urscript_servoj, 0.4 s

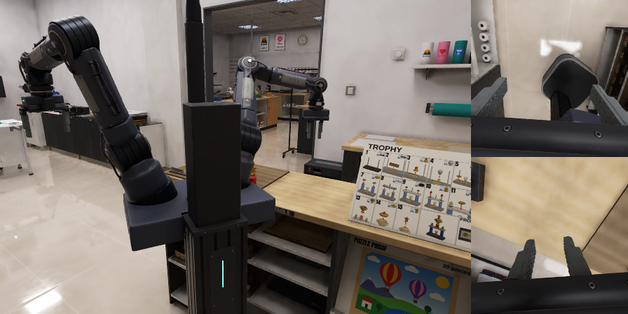R joints 6 36 -107 94 42 78 96, 141 -598 1105, 0 0 -100, 47 88 0, 37. L joints 10 -11 -17 100 -21 81 4, 278 439 1184, 0 0 -100, 50 -86 0, 110. Torso joints 591. Base. Camera -874 255 1361, 88 -40 -27, -41 -91 0
servoj([0.1046, 0.6308, -1.8744, 1.6382, 0.7392, 1.3648, 1.6684]) # right
rq_move(170) # right
servoj([0.1796, -0.1842, -0.3035, 1.7511, -0.3695, 1.4052, 0.0747]) # left
rq_move(0) # left
set_torso([0.591])
set_base([0.000, 0.000, 0.0000])

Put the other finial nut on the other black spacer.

servoj([-0.2771, 0.6913, -1.9510, 1.8289, 0.7006, 1.2570, 1.4241]) # right
rq_move(163) # right
servoj([0.1797, -0.1834, -0.3044, 1.7500, -0.3680, 1.4059, 0.0733]) # left
